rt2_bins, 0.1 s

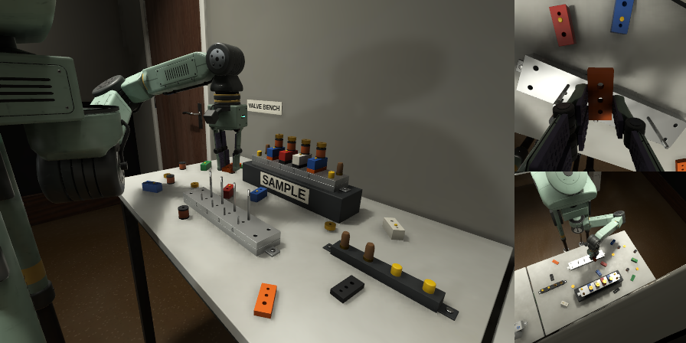R 537 3 987, 2 -1 -100, 40 -92 1, 25. Base. Camera 170 -522 1175, 63 71 -32, 75 -66 1

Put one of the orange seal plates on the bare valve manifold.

0 118 137 129 128 127 107 228 128 128 128
